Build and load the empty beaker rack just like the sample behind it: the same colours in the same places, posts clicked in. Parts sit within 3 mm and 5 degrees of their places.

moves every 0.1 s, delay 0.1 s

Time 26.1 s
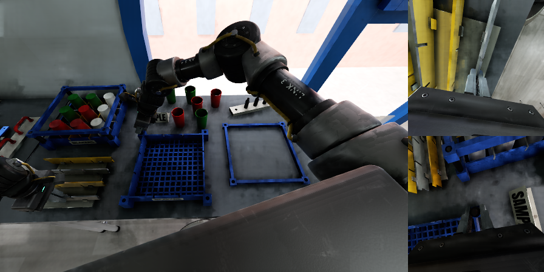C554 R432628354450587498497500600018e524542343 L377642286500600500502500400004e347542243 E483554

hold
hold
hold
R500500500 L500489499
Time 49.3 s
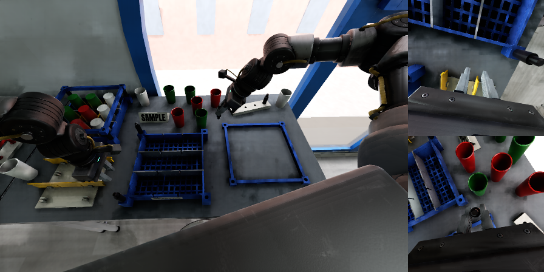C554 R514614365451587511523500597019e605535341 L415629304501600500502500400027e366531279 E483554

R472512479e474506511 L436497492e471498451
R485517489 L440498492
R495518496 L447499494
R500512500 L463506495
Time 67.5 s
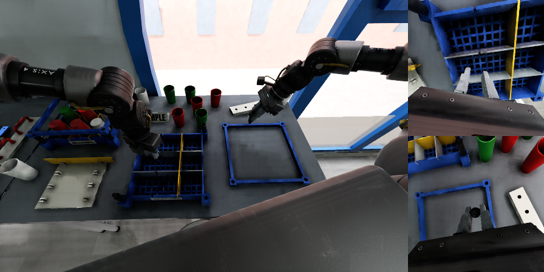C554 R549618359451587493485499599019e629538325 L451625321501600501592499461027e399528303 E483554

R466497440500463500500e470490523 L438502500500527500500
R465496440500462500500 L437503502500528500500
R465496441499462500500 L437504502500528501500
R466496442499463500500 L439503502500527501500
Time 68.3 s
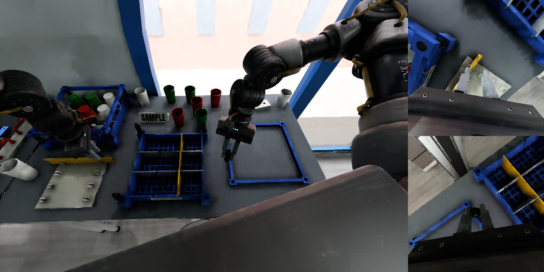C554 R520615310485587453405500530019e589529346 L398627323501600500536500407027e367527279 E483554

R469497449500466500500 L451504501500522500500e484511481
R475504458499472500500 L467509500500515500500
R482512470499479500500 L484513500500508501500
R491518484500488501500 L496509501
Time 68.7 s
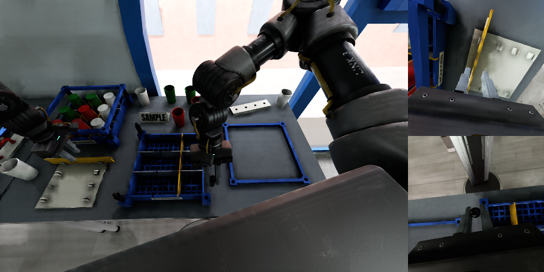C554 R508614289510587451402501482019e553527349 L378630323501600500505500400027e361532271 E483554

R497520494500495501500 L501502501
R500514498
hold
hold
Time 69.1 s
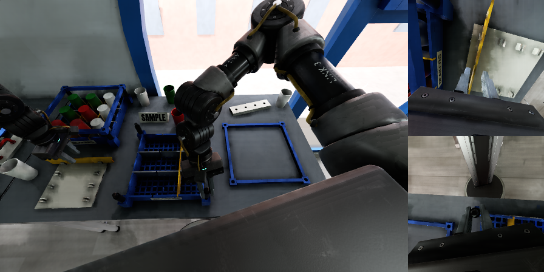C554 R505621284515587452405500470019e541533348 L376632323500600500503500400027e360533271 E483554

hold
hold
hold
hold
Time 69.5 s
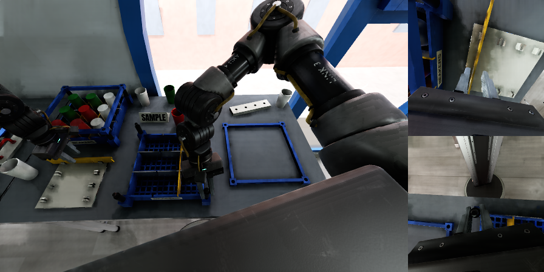C554 R505621284515587452404500471019e542533348 L376632323500600500503500400027e361533272 E483554

hold
R500506499 L500510501
R501513499 L500520502500501500500
R501515499 L500523502
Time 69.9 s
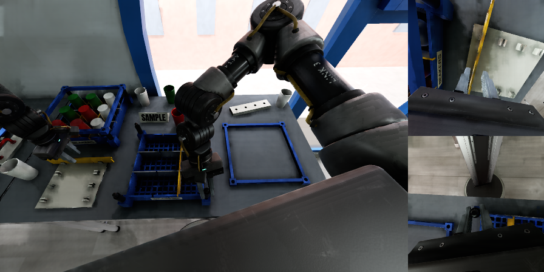C554 R505622284514587453404500471019e541534349 L376633323500600500503500400027e361534272 E483554

R501514500 L500520501500500500474
R502513499 L501513500
R502511498 L501506499
R502508499 L501502500
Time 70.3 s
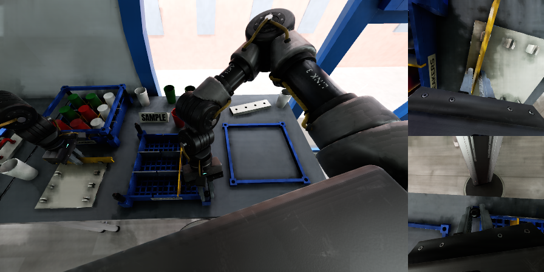C554 R505628284514587452404500471019e541539349 L376642324500600500502500400008e362539274 E483554

R502507499
R502504499 L500501500
R502501500
R501497500
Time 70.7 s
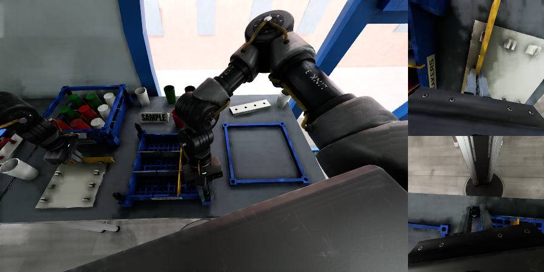C554 R505628284514587452404500471019e541539349 L376642324500600500502500400004e361539274 E483554

R501495500
R500494500
hold
hold
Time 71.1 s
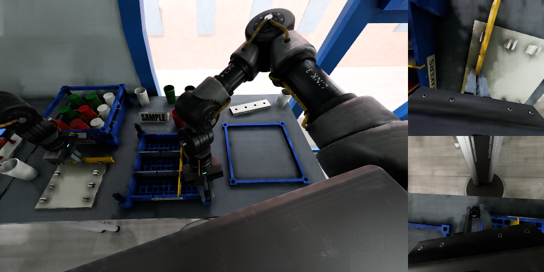C554 R505627284515586452404501471019e540538349 L376642324500600500502500400004e361539274 E483554

hold
R499501500 L500489500
R499503500501500501515 L501476500
R500502500 L507466500500497500500
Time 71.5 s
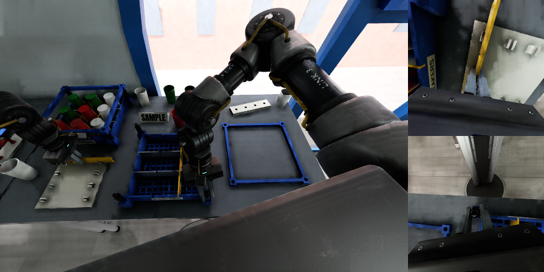C554 R505627284515586452404500471019e540538349 L376640324500600500502500400004e361538274 E483554

L516466499500492500500
L530477499500484500500
R500498500 L543490498500477500500
R500488500 L550497499500473500500e515498519
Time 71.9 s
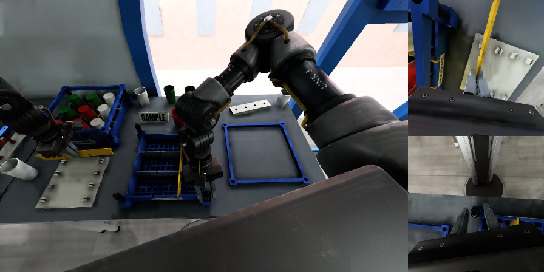C554 R505628284515587452404500471034e540539349 L383628324500600501515501401004e362532273 E483554

R501477501 L552499499500472500500e517501522
R503471504500502500500 L553498498500471499500e519502523
R507472510501506499505 L553498496500471499500
R516485522504513497500 L554498496500471499500
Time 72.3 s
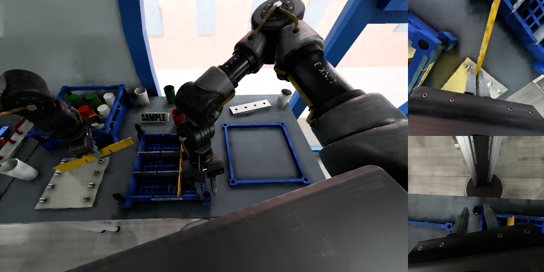C554 R505620284514587453404500472034e543532349 L405627323500600500553501415004e368532281 E483554

R524501535506520496500e547491504 L553497498500471500500
R529510547507526495497e557496503 L553497499499471500500e533496528
R531511553507529494500e559499500 L551498499499471500500e536491527
R533512554508531494500e558501497 L550498498500471500500e537494524
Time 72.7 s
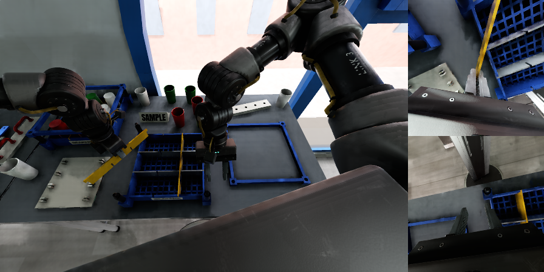C554 R514617298506590457400507499039e562526350 L428626322500600500584500445004e381532293 E483554

R535513553509531494500e555502493 L550497497500471500500e536500523
R536513552509530494500 L548499496500472499500e537505521
R536512553509530494500 L544502496500475499500e535506518
R536512554509531493500 L532509497500483500500
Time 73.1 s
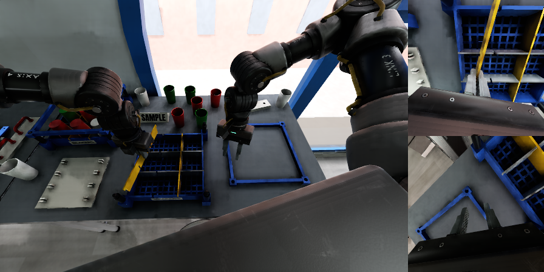C554 R529623321496594467411512544036e586528347 L449625320500600500599500485004e396531303 E483554

R536512554509531493500 L517514499500490500500
R534511554509530493500 L506510499
R533510553509530493500 L501504499
R534510554510531493500
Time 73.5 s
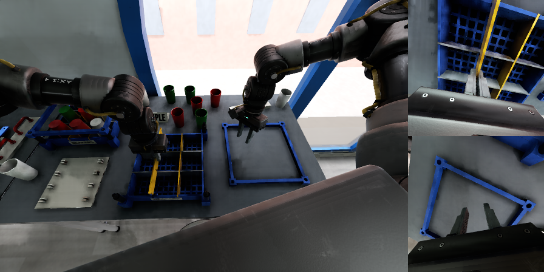C554 R544628344493598481441512580036e600530342 L458629319500600500600500502004e404535307 E483554

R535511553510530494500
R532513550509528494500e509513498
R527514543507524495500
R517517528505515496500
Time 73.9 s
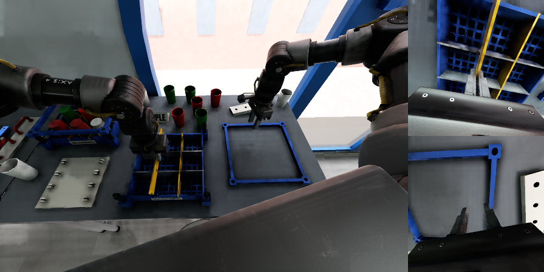C554 R559632366497600495482504598036e606534340 L458630320500600500600500502004e404536307 E483554

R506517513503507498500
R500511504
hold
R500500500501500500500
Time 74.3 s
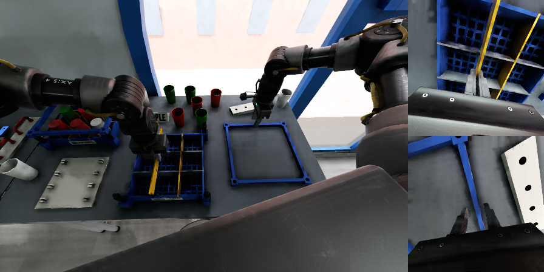C554 R564639373500600499497501600036e606539341 L458630319500600500600500502004e404536307 E483554

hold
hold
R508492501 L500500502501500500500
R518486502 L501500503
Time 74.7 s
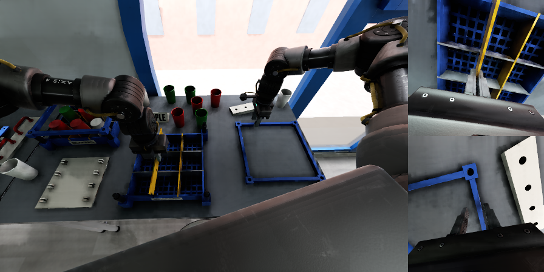C554 R564639373500600500497500600036e606539341 L458630320500600500600500502004e404536307 E483554

R532489503 L502502502
R540497504 L501504500
R532507503 L500503499
R516514502 L500502498
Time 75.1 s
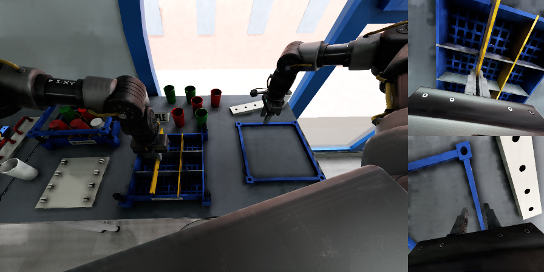C554 R576635375500600500497500600036e614537336 L458630321500600501600500502004e405536307 E483554

R505511501 L499502498
L499502497
hold
L499502497
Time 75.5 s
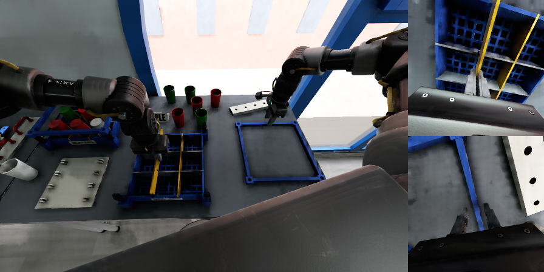C554 R580639375500600500497500600036e616539335 L459630320500600500600500502004e405536307 E483554

L500500497
L500500496
L499502498
L499504499
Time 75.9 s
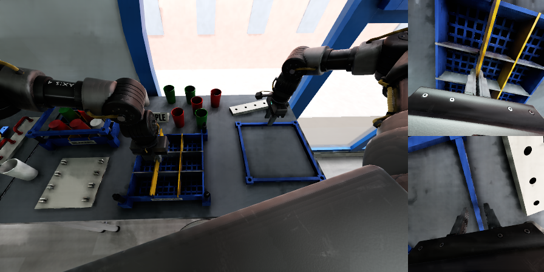C554 R580639375500600500497500600036e615539335 L458631319500600501600500502004e404537307 E483554

L499503500
hold
hold
R500507500 L500504500
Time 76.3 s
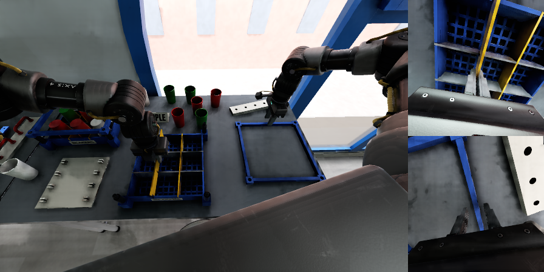C554 R580639375500600500497500600036e616539335 L458632319500600501600500502004e404538307 E483554

R499515499 L500508501
R499517500 L500509501
R500514501500500500464 L500508501
R500509500 L499505500
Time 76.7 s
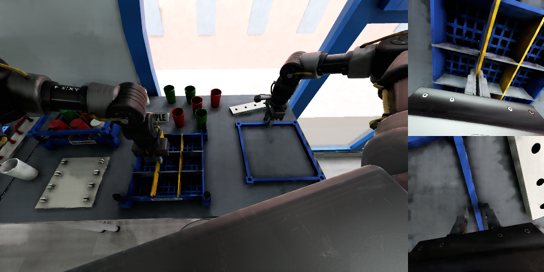C554 R580644375500600500497500600036e615542336 L458635319500600501600500502004e405540308 E483554

R500504499 L497501500
L496501500
hold
R500500500 L497500500
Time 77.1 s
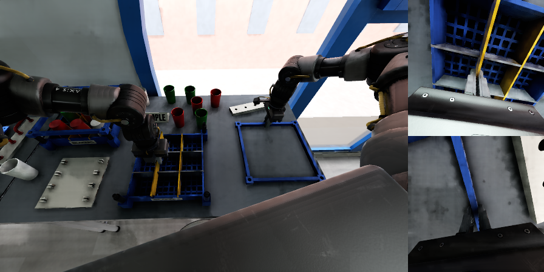C554 R580646375500600500497500600012e614543337 L457636320500600501600500502004e404541307 E483554

L497500500
L497504500
L499507500
L500506500
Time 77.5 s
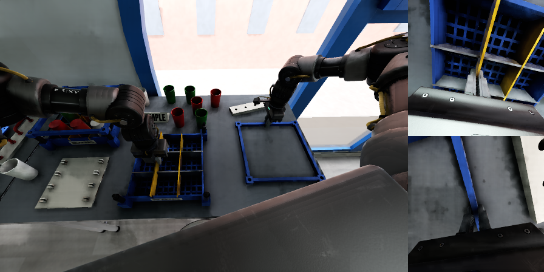C554 R580646375500600500497500600012e614543337 L457637320500600501600500502004e403541307 E483554

L501503500
L502501500
L503502500
L503502500
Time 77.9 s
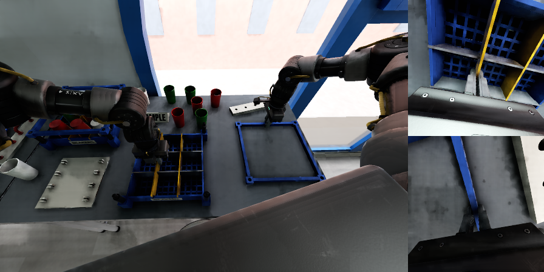C554 R580646375500600500497500600012e614543337 L457638320500600501600500502004e404542308 E483554

L503501500
L502502500
L501505500
L500507500
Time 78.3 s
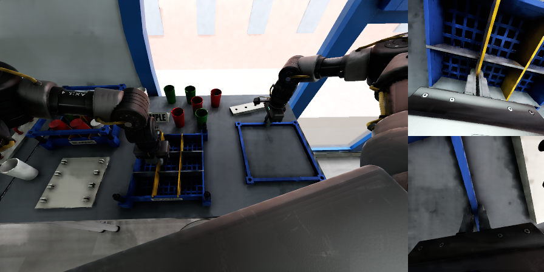C554 R580646375500600500497500600012e614543337 L458639320500600501600500502004e405543308 E483554

L500506500
L500504500
hold
hold
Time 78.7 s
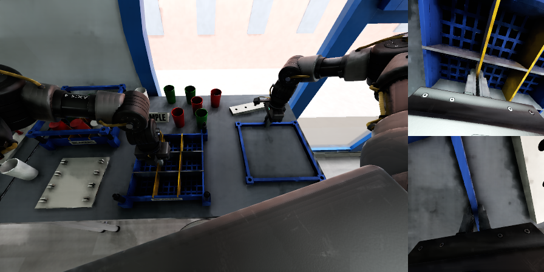C554 R580646375500600500497500600012e614543337 L458641320500600501600500502004e405545308 E483554

R500487500 L500501500500500500519
R499473500 L500499500
R496456499
R491445497 L500497500
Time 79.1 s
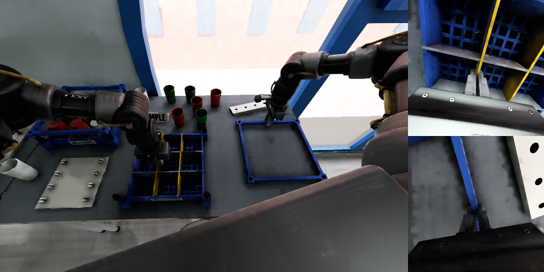C554 R580641375500600501497499600012e616541335 L458641320500600501600500502006e405545308 E483554

R479445495 L500487500
R465453493 L498475499
R451469491 L487466495
R440482489e462485519 L475462490e474464484
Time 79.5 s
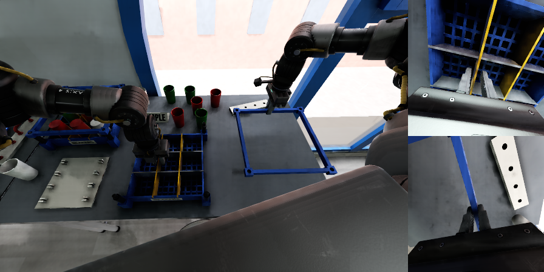C554 R571620374500600501498499600012e614530335 L458635320500600501600500502023e404541307 E483554

R435489488e452481520 L462462484e466454476
R434490487e449482518 L453462479e459457467
R435491486e448488516 L450461477e454464460
R435492486e447494514 L451462476e454471456
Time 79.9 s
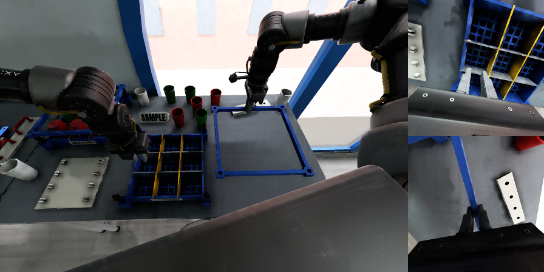C554 R545614369500600501498499600012e596523342 L443619314500600501600500502023e390524297 E483554

R437493488e446496512 L452463477e457475452
R437494488e444497508 L452465478e459475448
R438495488e444498505 L452466478e467471444
R437494488e442498501 L452464478e471474441
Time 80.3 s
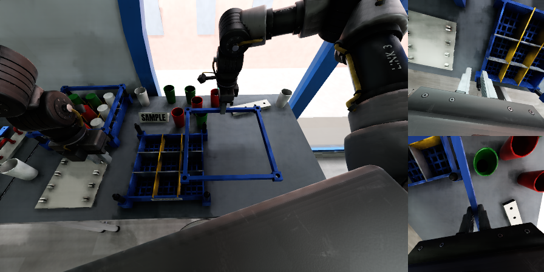C554 R518611364500600501498499600012e573521348 L423603304500600501600500502023e372512277 E483554

R437492488e441497497 L454466480e475483444
R436492488498499500500e438491490 L458469482e483484449
R437493488e438491485 L468477487e490487462
R441496488e444497484 L479485491e494492475
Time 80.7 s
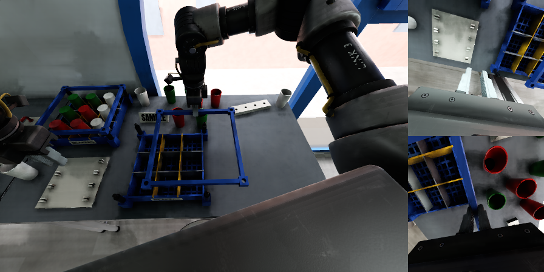C554 R491609360501600500498500600012e547519346 L403589296500600501600500502023e361503253 E483554

R453504490 L490492495
R467513493 L497497499
R483518497499500501500
R494518498 L501500501500500500500
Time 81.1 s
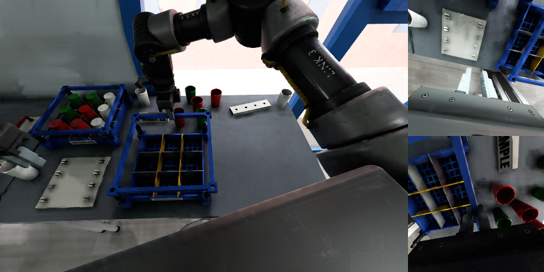C554 R470611355501600500497500600012e526521341 L398585294500600501600500502023e360501247 E483554

R499511499
hold
hold
hold
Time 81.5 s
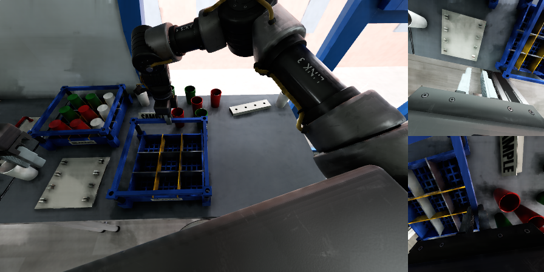C554 R468616355500600500497500600012e524524340 L397585293500600501600500502023e359501246 E483554

R501499500498500500500
hold
hold
hold
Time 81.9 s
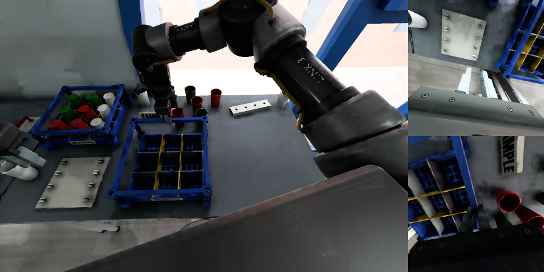C554 R468616355500600499497501600012e524524341 L397585294500600501600500502023e359501246 E483554

hold
hold
R501499499
R501499499498500500500
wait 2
R500502498
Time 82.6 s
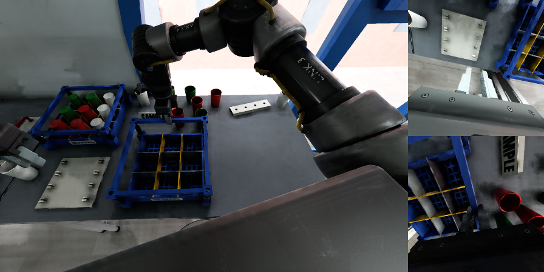C554 R468616355500600499497501600012e524525341 L397585294500600501600500502023e359501246 E483554

R500506498498500500500
R500508498
R499509498
R499510498
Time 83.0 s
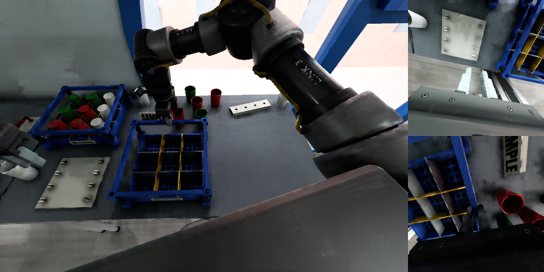C554 R468619354500600498498502600012e524526341 L397585294500600501600500502023e360501246 E483554

R500510498
R500506498
hold
hold
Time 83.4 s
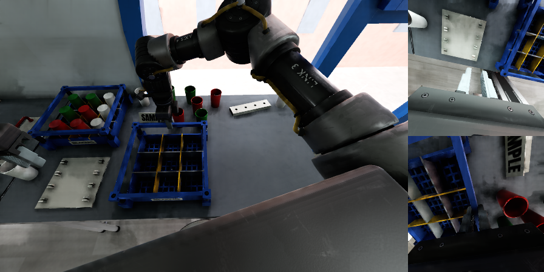C554 R467622354500600498498502600012e523529341 L397585294500600501600500502023e359501246 E483554

R501500498500500500518 L502495508502500500540
R501499498 L504493519505500500540
L508501534508500501540
R501497499499500500500 L511513548511500501538
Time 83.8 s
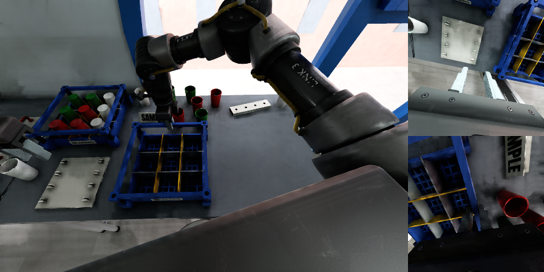C554 R468622354500600499498501600023e523529341 L398583299500600506600500502045e360501248 E483554

R500487501 L512521558514500500500
R500476501499500502538 L513522562515500500500e510514534
R498470497500500510500 L513521563516500500500e513514535
R497469491500501520500 L514519564516500501500
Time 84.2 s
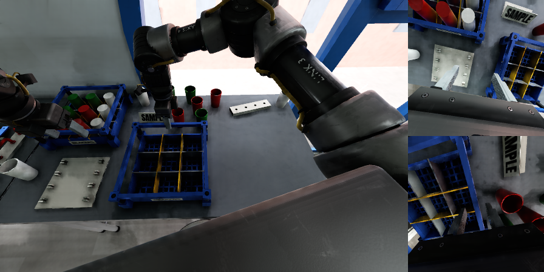C554 R467615354497600498498502600051e525525341 L404592324499597524600500502076e365505261 E483554

R496469487501502529500 L516518564516499501500
R495469485501502534500 L516520564517499500500
R495468484500501537500 L515521563517500500500
R494465483500501538500 L513521563516500501500e517526531
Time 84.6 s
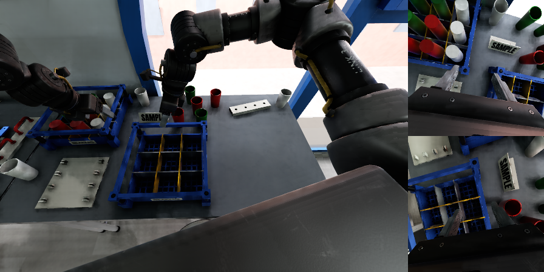C554 R464602348456590501499499600068e551525348 L409600351499589545600500503076e370514277 E483554

R494463484500502538500 L513520564516500501500e521528532
R495462485500502538500 L514519565516500500500e521530529
R497462485500502539500 L513520565517500500500
R498463485500501537500e541558489 L511520562516500501500
